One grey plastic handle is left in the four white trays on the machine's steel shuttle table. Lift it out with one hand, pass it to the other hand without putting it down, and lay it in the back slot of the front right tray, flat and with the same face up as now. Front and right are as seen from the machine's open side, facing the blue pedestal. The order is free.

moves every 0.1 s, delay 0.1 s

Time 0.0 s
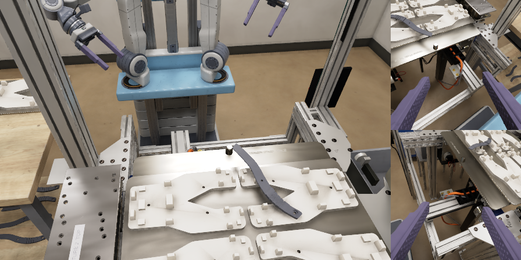C545 R432630461573559466463492407080e437590536 L551612480453565440412474540080e514590541

hold
L502502494499499500500
L505505484497497500497
L510510470494494499500
L513513458491491499497
L515516448489489499500
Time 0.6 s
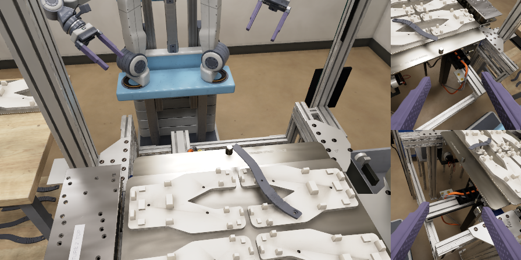C545 R432630461573559466463492407080e437590536 L554615471457562434410477536074e515590541

L516518442489487500497
L517520440489485500500
L516522440490483501497
L515524441491481501500
L513526442492480501496
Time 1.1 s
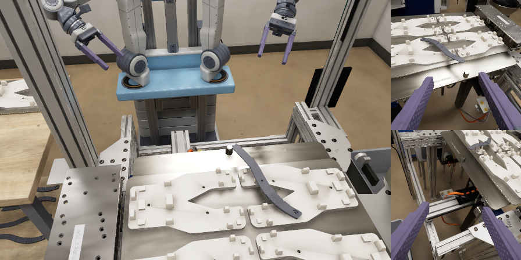C545 R432630461573559466463492408080e437590536 L560624444473550418404480519068e518589541

L511528443493479501500
L508530445495478500497
L503530445497478500500
L496528445498479499497
L488525446499479499500
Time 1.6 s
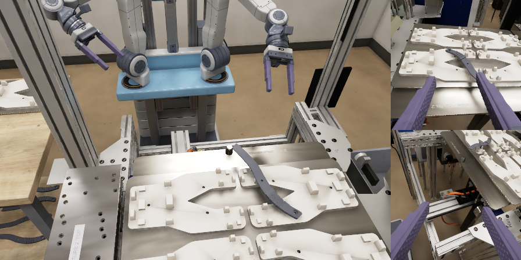C545 R432630461573559466463492408080e437590536 L562637419501544410403480490058e524589536

L481522448501479498497
L475520454503479497500
L469519463506480497497
L462520474508480497500
L456523486511482497500
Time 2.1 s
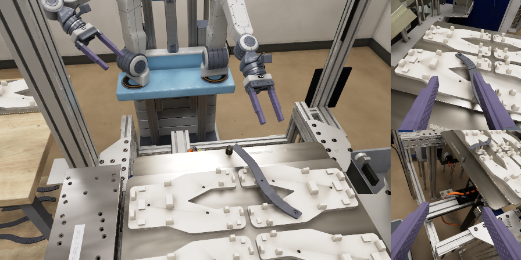C545 R432630461573559465463492408080e437590536 L551646400530548417410485459052e524591521

L453523496513484497500
L454521504513486497500
L459518509512489498500
L467514511510492498503
L479509508507495499500
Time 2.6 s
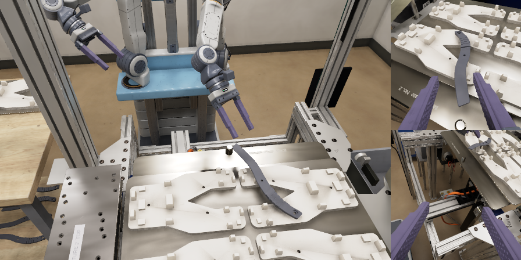C545 R432630461573559466463492408080e437590536 L532655401547560435420498440053e516594511

L489505504503497500497
L497502502501499500500
hold
hold
hold
hold
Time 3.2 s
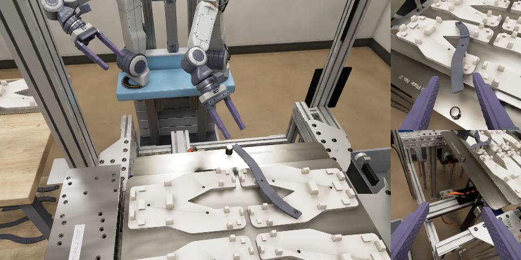C545 R432630461573559466463492407080e437590536 L529656403549561438421500438050e515594510

hold
L501501499
L503507496
L506515492
L510523489
L511528487
L510527488
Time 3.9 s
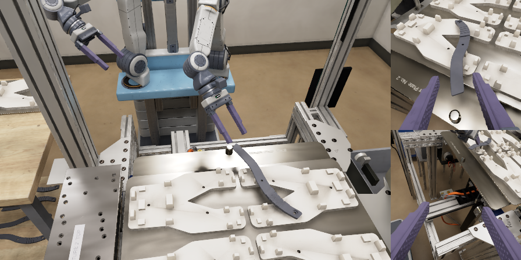C545 R432630461573559466463492407080e437590536 L532662400549561438421500438050e515596505

L507523490500500500492
L505517494
L504513496
L502508498
hold
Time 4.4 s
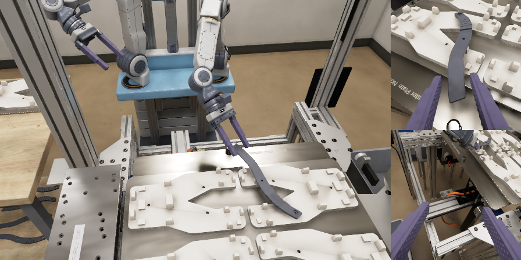C545 R432630461573559466463492407080e437590536 L534671396549561438421500438042e515599500

hold
L500500500500500500460
L500500500500500500460
L500500500500500500476
hold
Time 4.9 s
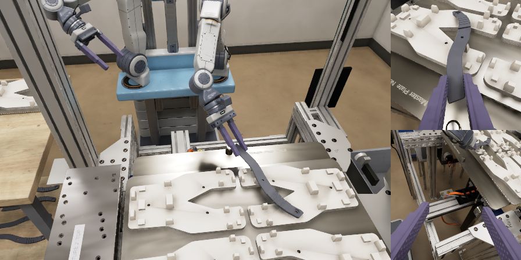C545 R432630461573559466463492407080e437590536 L534671396549561438421500438023e515599500

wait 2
R500498500 L500498500
R500494500e500495500 L500494500e500494500
R500488500e500488500 L500488500e500488500
R500481500e500480500 L500480500e500480500
R500475500e500476500 L500474500e500476501
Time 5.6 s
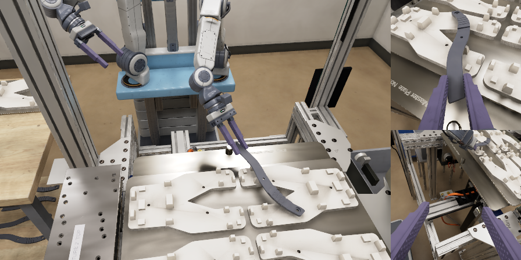C545 R432626461573559466463492407080e437586536 L534668396549561438421500438022e515595500

R500470500e500475500 L500469500e501473503
R500469501e500475500 L500469500e501473503
R500472500e500475500 L500472500e500474502
R500474500e500475500 L500474500e500475501
R500476500e500475500 L500476500e500475500
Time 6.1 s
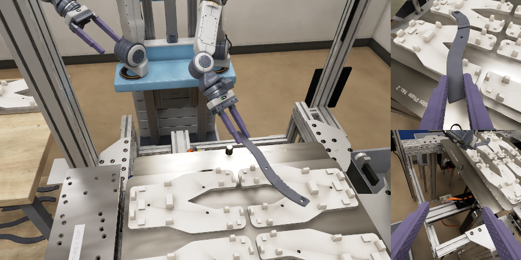C545 R432614461573559466463492407080e437575536 L534655396549561438421500438022e515584501

R500475500e500475500 L500475500e500475500
R500475500e500475500 L500475500e500475500
R500476500e500475500 L500476500e500475500
R500476500e500475500 L500475500e500475500
R500476500e500475500 L500476500e500475500
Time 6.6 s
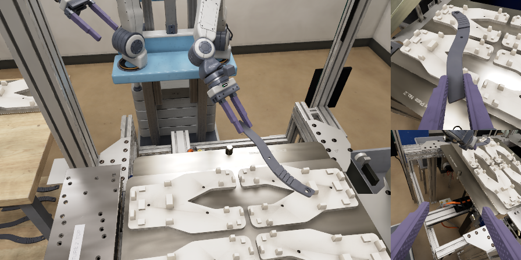C545 R432603461573559466463492407080e437564536 L534644396549561438421500438022e515573501

R500474500e500475500 L500474500e500475501
R500475500e500475500 L500475500e500475500
R500475500e500475500 L500475500e500475500
R500475501e500475500 L500475500e500475500
R500476500e500475500 L500476500e500475500
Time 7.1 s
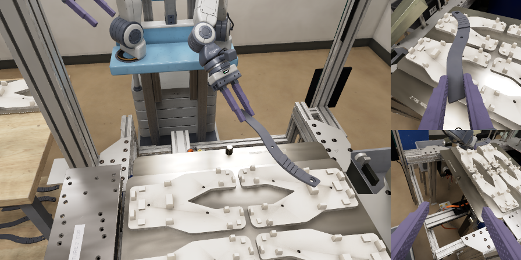C545 R432592461573559466463492407080e437553536 L534633396549561438421500438022e515562500

R500480500e500475500 L500479500e500476499
R500486500e500479500 L500485500e500480498
hold
R500497500
hold
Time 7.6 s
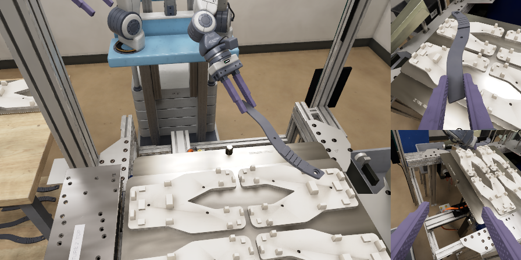C545 R432586461573559466463492407080e437545536 L534627396549562438421500438022e515554500

hold
hold
hold
R504503490498502499500 L497501501499501499500
R508508478497505498497 L493503501499502498500
R513514463496509496500 L489506502499503497500
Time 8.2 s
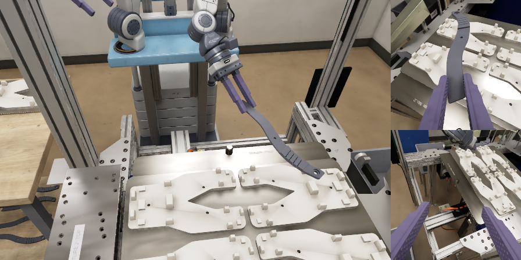C545 R433586459573558464462491408080e436545536 L534627396549561438421501439022e515554500

R516518453495513495497 L487507502498503497500
R519521446495517494500 L484508502497504496500
R519524443496520493497 L481509502497505496500
R517527445498522493500 L478511503497507496500
R515529448500522494497 L475512504496508497500
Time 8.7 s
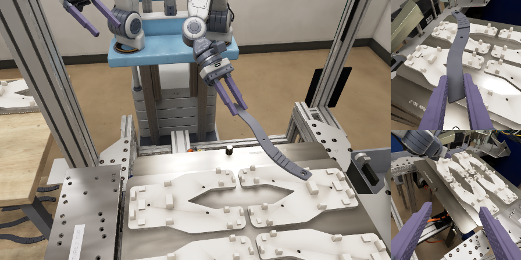C545 R440595437567550445442489419072e433545534 L527631397548556433417503444022e512555500

R512531452503523496500 L474512505496509498500
R510533455504523497500 L473512505497510498500
R509533458506523497500 L474513506497510499500
R508534459506522498495 L474513508498510500500
R510533458507522498500 L474515509498510501500
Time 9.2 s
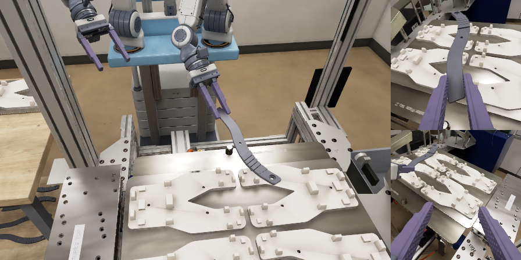C545 R445609417549549428418498443064e429545525 L516636399539551423410503456022e508555500

R513532455508522499497 L475515509499510501500
R518529451508522499500 L476516509499510501500
R522526449507521499500 L476517508500510501500
R524524452507521499500 L475518507500510500500
R525523456507521500495 L475519506500510500500
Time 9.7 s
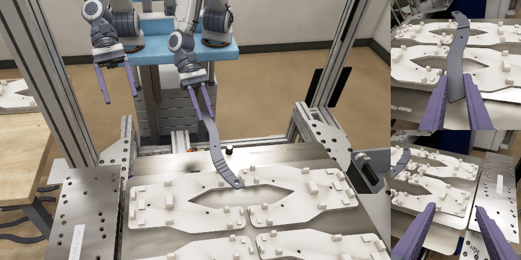C545 R452623395525557422404504472061e432548505 L505643403526550418405501470022e506556500

R525521464508521501500 L475519506499511500500
R525521472509521501497 L476518505499510500500
R527521482511520500500 L476518505500510500500
R528522490512519500497 L476517505500509500500
R531523499513518500500 L479516505500509500500
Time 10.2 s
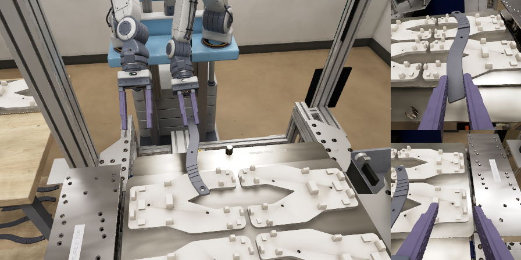C545 R463633382501569427400506505050e444556489 L494652406513550414401501485022e502559497

R533523507514517500500 L481514505500508500500
R535522514515515500500 L484512504500507500500
R534520518515512500500 L486510503500506500500
R529516518513509500500 L489508503500504500500
R522511516511506500500 L492506502500503500500
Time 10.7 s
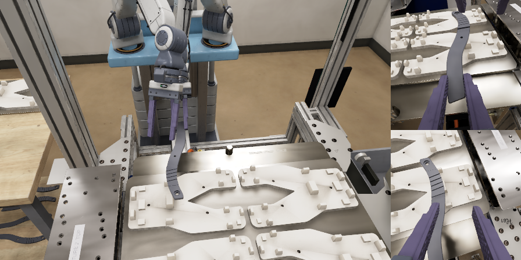C545 R478643386485583446404502529050e456565481 L486658408504550413400502496022e499561494

R513506510 L495503502
hold
hold
hold
hold
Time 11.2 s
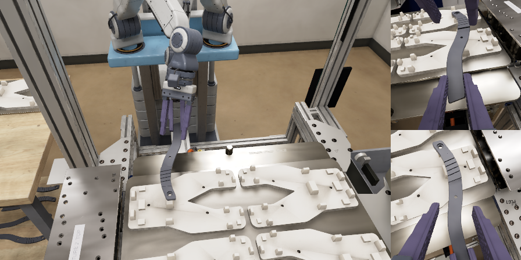C545 R483645389484586453405500532050e458567480 L484659408502550413400501498022e499562494

R498510497
R497520493
R496529491
R497531490501500500492
R498527493
R499519495
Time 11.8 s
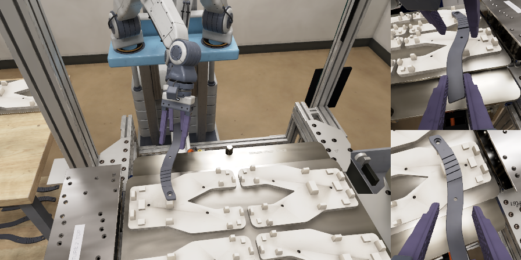C545 R481655386483587453405499532042e459572475 L484659409502550414400501498022e499562494

R499510498
hold
hold
R500500500500500500460
R500500500500500500460
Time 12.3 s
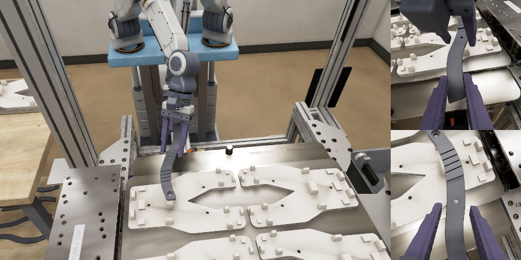C545 R481659385483587453405499532029e460573474 L484659408502550414400501498022e499562494

R500500500500501500490
R500499500499501500490
R500499500499501500490
hold
hold
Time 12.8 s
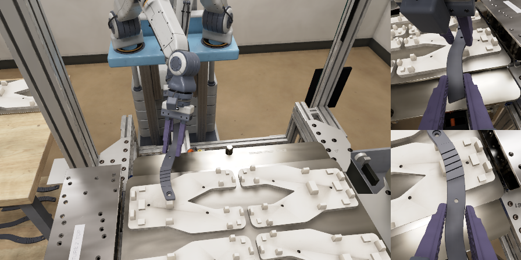C545 R481659385483587453405499532028e460573474 L484659408502550413400502499022e499562494

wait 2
L500500500500500501530
hold
R501500500
hold
L500495503
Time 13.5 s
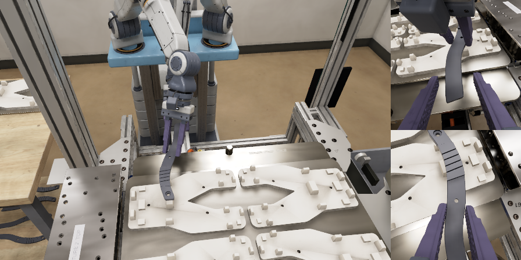C545 R481659385483587453405499533028e460573474 L484659408501550413400501499052e499562494

L500487510500500499500
R499499496499498500500 L499477520
R498498489496496501500 L499468530
R497496480493492502500 L499464537
R498495472489489503500 L499464540
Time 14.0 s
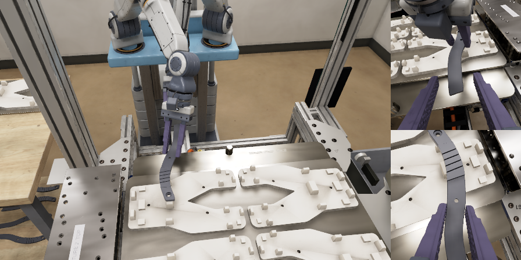C545 R481658383484585450404499530028e459574473 L484650416502550413400502499052e502554506

R499494467487486504500 L499470537
R502493465487484504500 L499477530
R505492466487483504500 L499485520
R507492468487482504500 L499492510
R509493472488481504500
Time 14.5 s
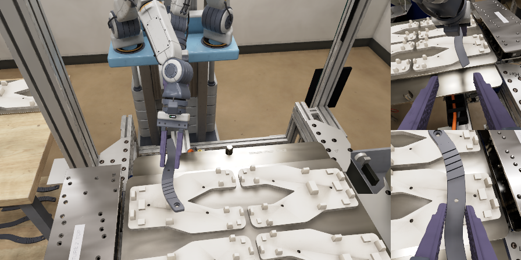C545 R481655368492574433400497508028e457576470 L484639430502550413400502499052e508548520

R511494475489480504500
R513494477490480504500 L500500500
R514495480491480503500
R515496483492479503500
R514498486493479503500
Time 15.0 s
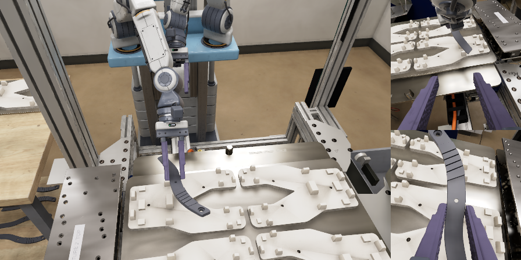C545 R486653358510562423403489479028e455579467 L484639430502550413400502499052e509548520

R514499489494479504500
R513499490494479504500
R511500491495478505500
R508501491496478505500
R505501491498479506500
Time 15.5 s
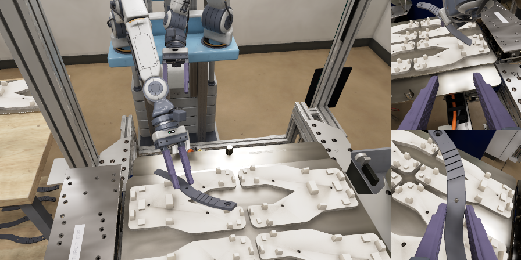C545 R492653353532557424416480450028e451583462 L484639430502550413400502499052e509548520

R503503491499479507500
R502506491499479508500
R501510491500479509500
R501515492500480511500
R499519493501481512500
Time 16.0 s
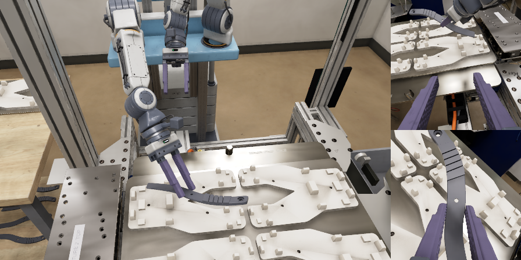C545 R493656349548561437439471426028e447593456 L484639430502550413400502499052e509548520

R497522494501483513500
R494524495502485513500
R492523497502488512500
R492519499501492510500
R494512500501495507500
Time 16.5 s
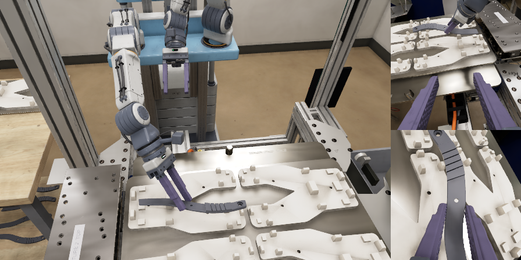C545 R491666347549572451465464413028e446611450 L484639430502550413400502499052e509548520

R497506500
R499502500500499502500
hold
hold
R500500500
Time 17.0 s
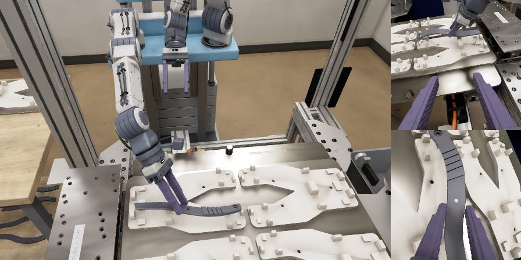C545 R490668347546575452470463412028e446614449 L484639430502550413400502499052e509548520

hold
R500502500
R500506501500498501500
R500512502
R499516501
R499516500
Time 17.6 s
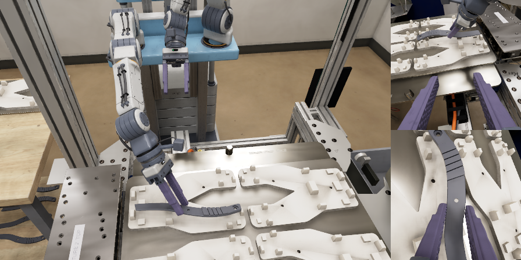C545 R490671347546575453472463412028e446616449 L484639430502550413400502499052e509548520

R500514500
R500511500
R500508501
R500505500
hold
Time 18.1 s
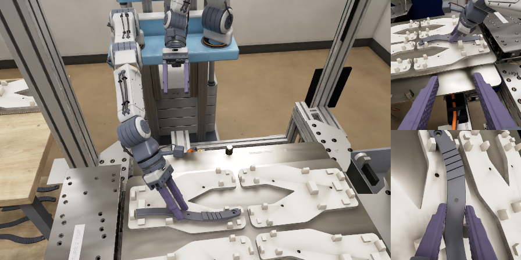C545 R490676347546575453471462412028e446618448 L484639430502550413400502499052e509548520

hold
hold
R500500501500499500514
R500500501500499500509
R501503502
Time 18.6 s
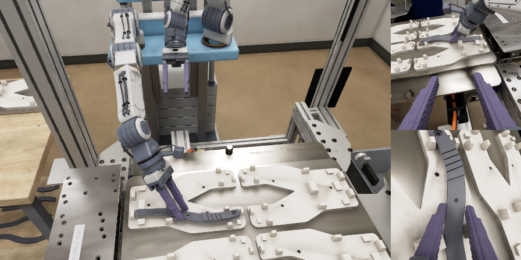C545 R490676347547575453472462412039e446618448 L484639430502550413400502499052e509548520

hold
R500497501
R499487502500501500500
R497473507500501500508
R495461515
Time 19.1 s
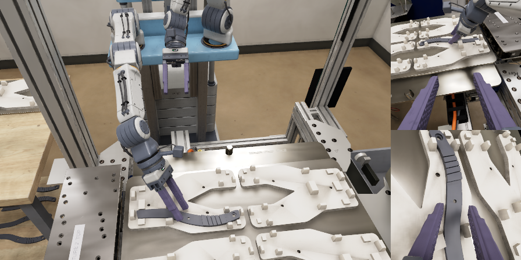C545 R489674348547575453471463412038e446613449 L484639430502550413400502499052e509548520

R492458523
R490459529
R490465529
R492474525
R494484518
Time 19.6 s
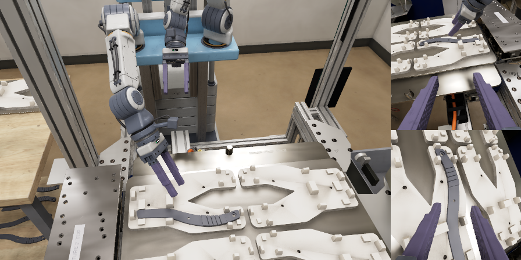C545 R486657358547575452471462412044e443587458 L484639430502550413400502499052e509548520

hold
hold
hold
hold
hold
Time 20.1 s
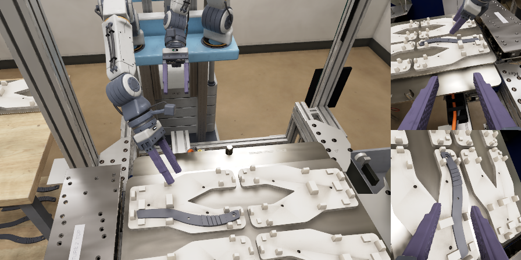C545 R485654361547575453471462412044e443583460 L484639430502550413400502499052e509548520

hold
hold
hold
hold
hold
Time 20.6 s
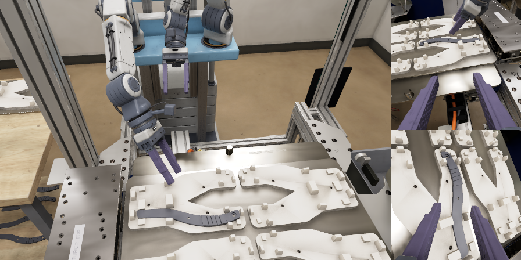C545 R485654361547575453471463412044e443584460 L484639430502550413400502499052e509548520

done
